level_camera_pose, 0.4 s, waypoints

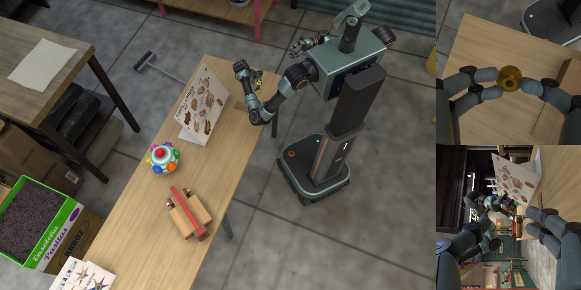R 288 1672 1508, -90 0 -43, -2 100 5, 42, tips 0 -30 145, 12 29 147, -12 29 147. L 73 1702 1298, 46 88 15, -8 21 -97, 20, tips 0 22 129, 12 -18 131, -12 -13 131. Base. Camera 1845, -10 88 46, 99 11 0
R572918627410500457498600505042t500500500i500500500m500500500 L518925575546588515492521403020t500500500i500500500m500500500 B500500500

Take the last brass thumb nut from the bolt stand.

Rm500499500 L537922595577557530511534406006t500497499i500503499m500504498
